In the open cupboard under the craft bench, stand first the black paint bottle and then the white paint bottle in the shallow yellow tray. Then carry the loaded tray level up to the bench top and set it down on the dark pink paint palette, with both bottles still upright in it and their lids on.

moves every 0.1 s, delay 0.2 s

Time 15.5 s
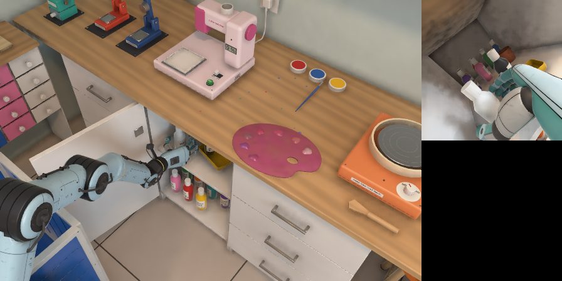C549 R467819532497530595600500503074t517510648i525602649m505602649r485602645l467605630e416721411

Rt501502500i500499500m500498500r500498500l500497500
Rt501505500i500495500m500495500r500495500l500494500
Rt500508500i500492500m500492500r500492500l500491500
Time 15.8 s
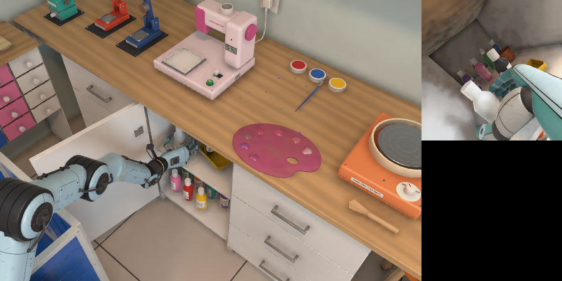C549 R467819532497529596600500503074t517510648i525601649m505602649r485602645l467605630e416722411

Rt500510500i500490500m500490500r500490500l500490500
Rt500511500i500490500m500489500r500489500l500490500
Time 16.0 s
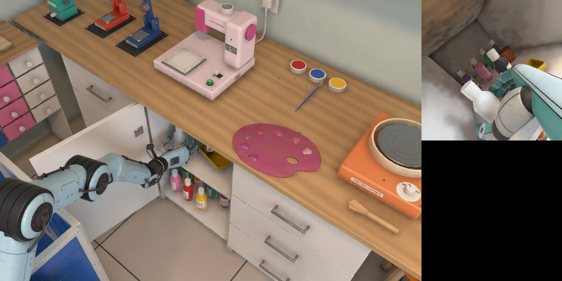C549 R467819532497529596600500503068t518513648i525598649m505598649r485599645l468600630e416722411

Rt500510500i500490500m500489500r500489500l500490500
Rt500510500i500494500m500495500r500495500l500494500
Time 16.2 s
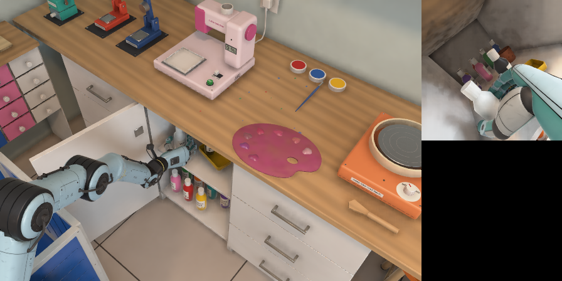C549 R467819532497529596600500503054t518519648i525592649m505591649r485592645l467593630e416722411

Rt500500499i500499499m500499499r500495500l500496500
Rt500507498i500496499m500498499
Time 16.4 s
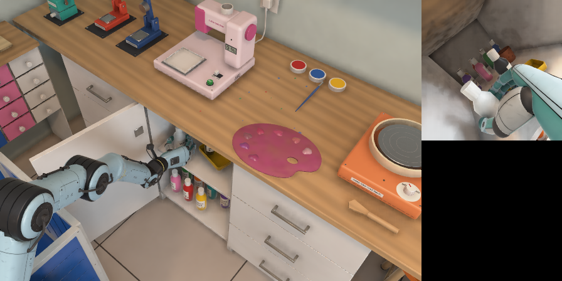C549 R467819532497529596600500503046t518523649i525587650m505587650r485585645l467587630e416722411

Rt501515497i500492499m500496499r500498499
R500499500t501520496i500491498m500495498r500498499
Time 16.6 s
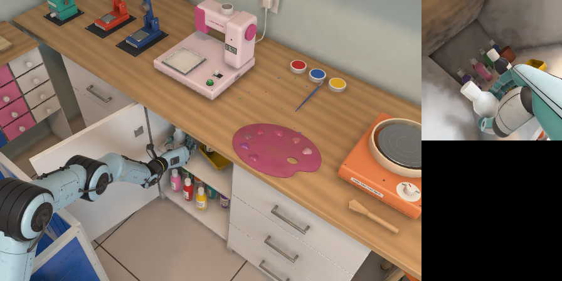C549 R467819532497529596600500503047t518522648i525587649m505587649r485584645l467585630e416722411

R499492499e498496496
R499485497t501520496i499489498m500493499l500498500
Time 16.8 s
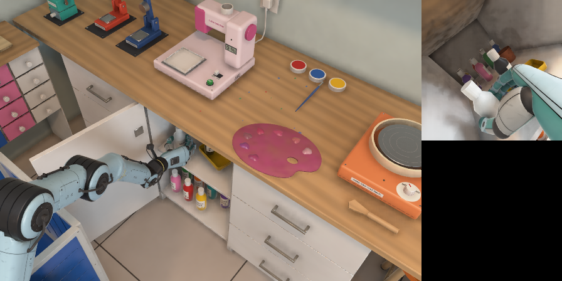C549 R467819532497529596600500503045t518523648i525586649m505587649r485584645l467584630e416722411

R496478490t500519496r501498500
R493476480
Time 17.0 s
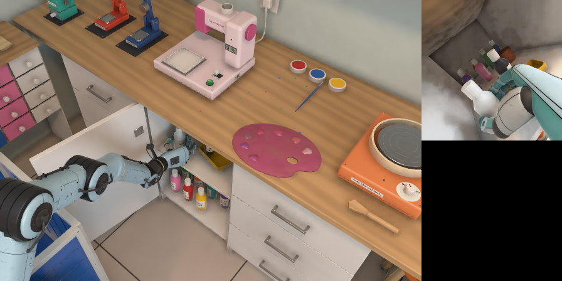C549 R467818532497529596600500503044t519524648i525586649m505587649r485583644l467584630e416721411

R491481466500501500500
R493489455e497471480
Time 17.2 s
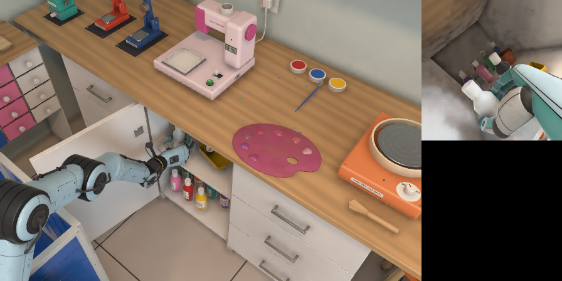C549 R467815530497529596600500503044t518524648i525586649m504586650r485583645l467583630e415719409

R506496451500501500500e506476482
R523498454e516482483
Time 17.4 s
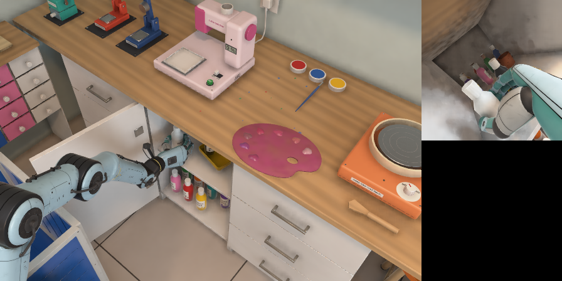C549 R465812525498529596600500503044t518524648i525586649m504586650r485583645l467582630e414714407

R539499462
R549500470500501500500
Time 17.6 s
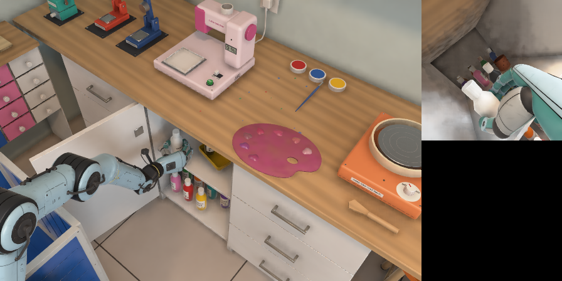C549 R466811517498530596600500502044t518524648i525586649m504586650r485583645l467582630e414710403

R555500480
R559500489
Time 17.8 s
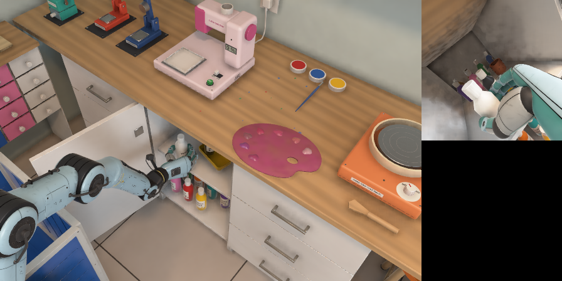C549 R473811511498530596600500502044t518524648i525586649m504586650r485583645l467582630e417707401

R560500500500501500500
R559500509
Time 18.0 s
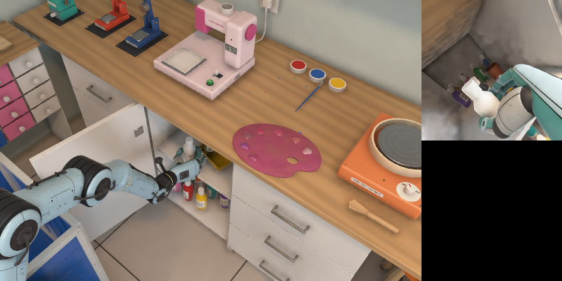C549 R481811508499529596600500501044t518524648i525586649m504586650r485583645l467582630e422707399

R554499518
R548500523500502500500
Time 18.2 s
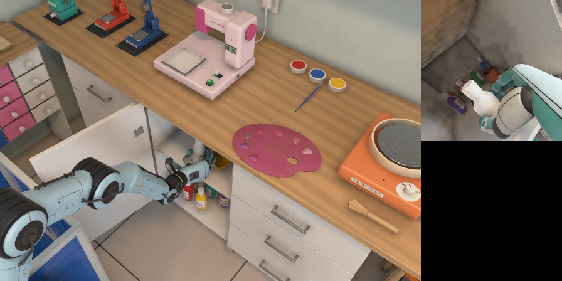C549 R491811508499529596600500501044t518524648i525586649m504586650r485583645l467582630e427709398

R538500522
R527499518
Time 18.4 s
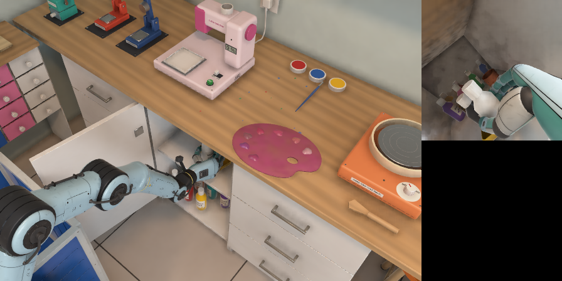C549 R500811511499529596600500501044t518524648i525586649m504586650r485583645l467582630e432712399

R516499511
hold
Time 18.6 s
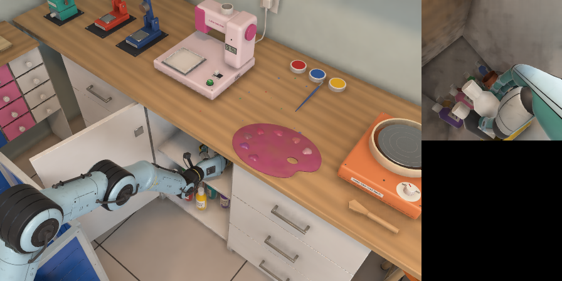C549 R506811515500529596600500500044t518524648i525586649m504586650r485583645l467582630e435715401

hold
R501500500
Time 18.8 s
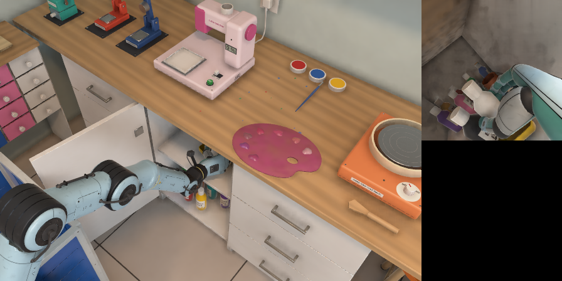C549 R508811517500529596600500500044t518524648i525586649m504586650r485583645l467582630e437716402

hold
hold
R500504500
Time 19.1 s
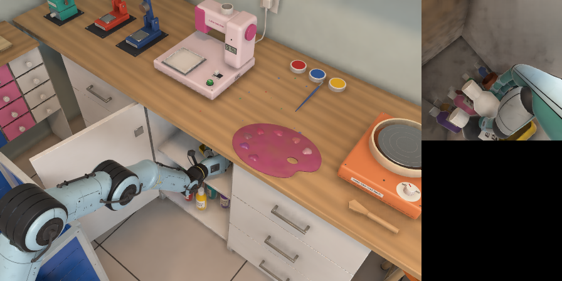C549 R509811517501529596600500499044t518524648i525586649m504586650r485583645l467582630e437717402

R500509500
R499514500
R500517500
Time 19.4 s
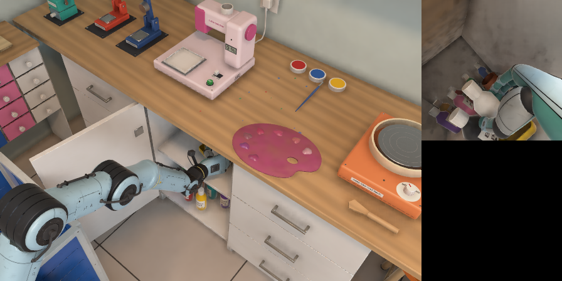C549 R509811517501529596600500499044t518524648i525586649m504586650r485583645l467582630e437717402

R500516500
R500513500
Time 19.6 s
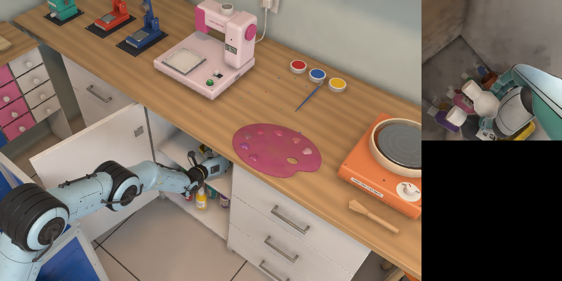C549 R509813517501529596600500499044t518524648i525586649m504586650r485583645l467582630e438718403

R500509499
R500504500
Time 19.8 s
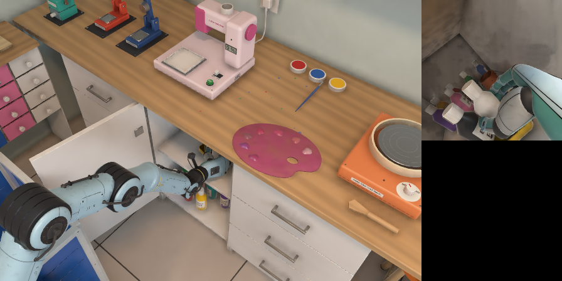C549 R509816517501529596600500499044t518524648i525586649m504586650r485583645l467582630e438721403

hold
hold
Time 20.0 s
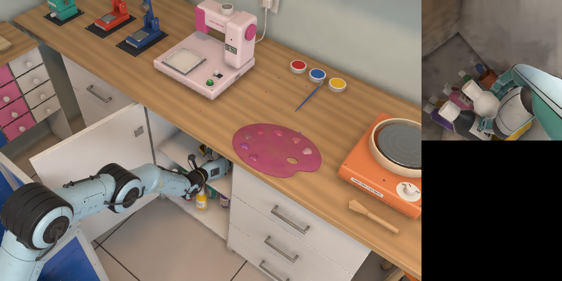C549 R509818517501529596600500499044t518524648i525586649m504586650r485583645l467582630e438722404

hold
Rt499510499i500495499m500496499r500499500
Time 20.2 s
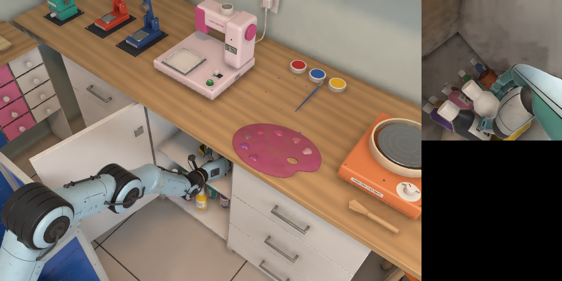C549 R509818517501529596600500499044t518524648i525586649m504586650r485583645l467582630e438722404

R499500498t499500500i500499500m500499500r500499500
Rt500499500i500501500m500501500r500501500l500501500
hold
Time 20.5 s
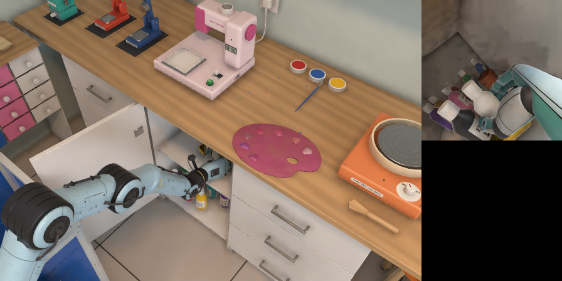C549 R509818517501529596600500499045t518524648i525586649m504586650r485583645l467582630e438722404

R500501498t500500499i500501500m500502500r500502500l500502500
R500500498i500501500r500502500l500502500
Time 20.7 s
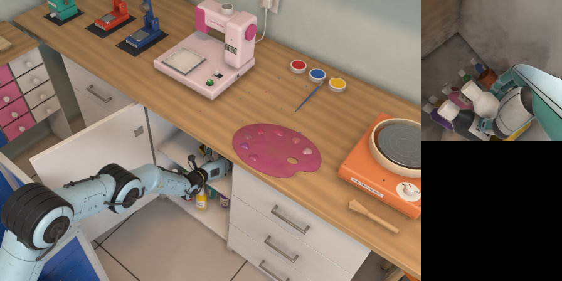C549 R509818517501529596600500499047t518521648i525586649m504587650r485583645l467583630e438722404

R500500498t500496500i500506500m500505500r500505500l500506500
R500499498t500493501i500509500m500508500r500511500l500511500
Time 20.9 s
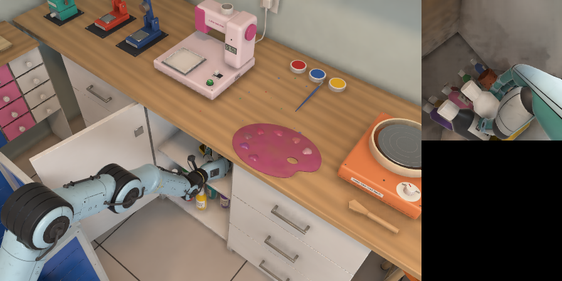C549 R509818517501529596600500499048t518521648i525587649m504588650r485585645l467583630e438722404

Rt500491501i500510500m500510500r500513500l501513500
R500499498t500490500i500510500m500510499r500513500l500514500
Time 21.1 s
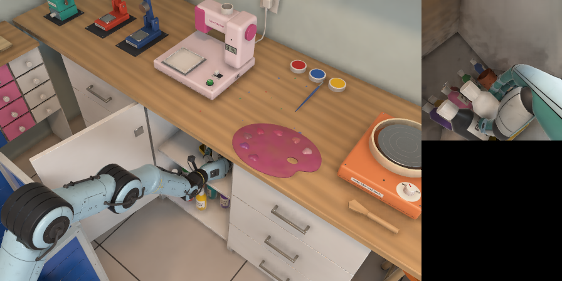C549 R509818516501529596600500499051t518520647i525589650m504590650r485587645l467586630e438722403

R500500498t500490500i500510500m500510500r500511500l501510500
R500500498499499500500t500489500i500510500m500510500r500511500l500508499
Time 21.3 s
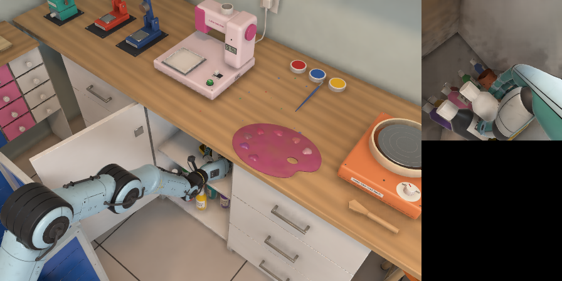C549 R509818516501529596600500499064t518515648i525596650m504596650r485596645l467595630e438722403

R501501500496495498500t500490500i500510500m500510500r500510500l500507498
R501501502492490495500l500506498
